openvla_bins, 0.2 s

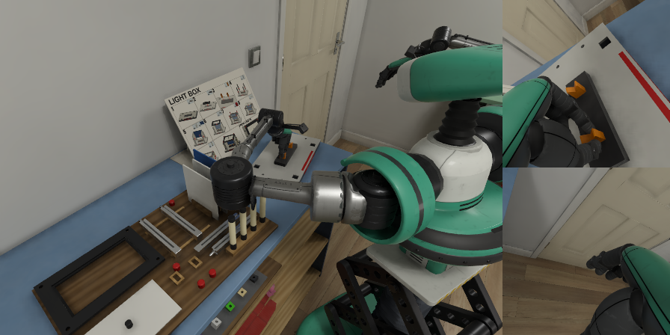R 519 -287 1071, 1 80 60, -48 -53 70, 96, tips 15 -12 123, 21 106 124, 4 106 125, -13 107 122, -28 104 102. L 120 -54 1085, 1 80 60, -42 55 -72, 2, tips 15 -34 124, 16 -57 126, 7 -45 63, -10 -42 56, -22 -41 50. Base. Camera 1554, -1 -80 -60

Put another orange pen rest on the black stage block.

128 128 128 128 128 128 255 128 128 128 128 128 128 128 128 128 128 128 128 128 128 128 128 128 128 128 128 128 17 128 131 128 128 124 128 128 128 129 128 128 128 128 128 128 128 128 128
